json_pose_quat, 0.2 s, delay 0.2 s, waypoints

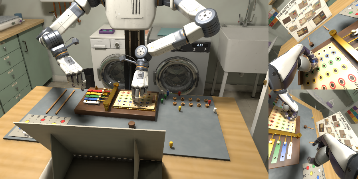R 559 -181 1022, 0 1 -100, 54 84 0, 30, tips 15 16 124, 15 77 125, 6 44 74, -10 40 66, -22 39 59. L 478 68 920, 4 -5 -100, -100 3 -4, 3, tips 15 -35 124, 24 -52 126, 6 -55 125, -10 -43 56, -22 -42 51. Base. Camera 1418 181 1490, -87 -11 -48, -12 99 -2
{"right": {"position": [0.559, -0.181, 1.022], "rotation": [0.001, -0.280, -0.960, -0.002], "gripper": 0.030, "thumb": [0.015, 0.016, 0.124], "index": [0.015, 0.077, 0.125], "middle": [0.006, 0.044, 0.074], "ring": [-0.010, 0.040, 0.066], "little": [-0.022, 0.039, 0.059]}, "left": {"position": [0.478, 0.068, 0.920], "rotation": [0.004, 0.696, -0.717, 0.034], "gripper": 0.003, "thumb": [0.015, -0.035, 0.124], "index": [0.024, -0.052, 0.126], "middle": [0.006, -0.055, 0.125], "ring": [-0.010, -0.043, 0.056], "little": [-0.022, -0.042, 0.051]}, "base": [0.000, 0.000, 0.000]}

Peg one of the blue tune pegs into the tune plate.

{"right": {"position": [0.559, -0.180, 1.022], "rotation": [0.002, -0.287, -0.958, -0.001], "thumb": [0.017, 0.015, 0.124], "index": [0.015, 0.078, 0.125], "middle": [0.006, 0.043, 0.073], "ring": [-0.010, 0.040, 0.065], "little": [-0.021, 0.039, 0.059]}, "left": {"position": [0.478, 0.068, 0.914], "gripper": 0.000, "thumb": [0.017, -0.045, 0.121], "index": [0.021, -0.044, 0.123], "middle": [0.006, -0.052, 0.124], "little": [-0.021, -0.041, 0.051]}}
